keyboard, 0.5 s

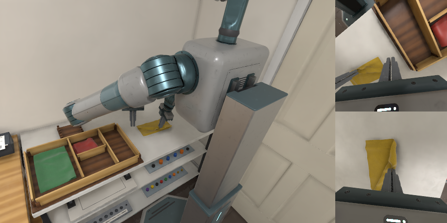R 50 816 1023, -17 97 15, 44 21 -88, 2. L -132 742 918, 1 100 0, -98 1 -20, 4. Base. Camera 855, 7 56 83, 99 -12 0

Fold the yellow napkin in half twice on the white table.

R> f14 s11 i8 q14 j2 z4 L> z3
